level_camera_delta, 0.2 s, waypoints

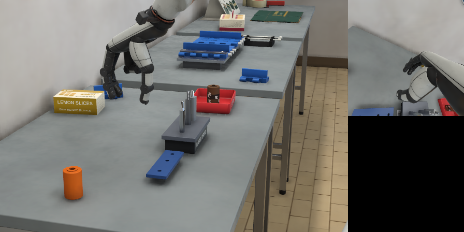R -109 379 1354, 0 100 0, -80 0 59, 70, tips 21 21 177, 34 112 179, 9 112 178, -14 57 94, -30 55 85. Base. Camera 1404, 0 31 95, 100 0 0

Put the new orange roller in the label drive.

R430524364499494501502t500500500i500500500m500501500r500500500l500500500 B500500500
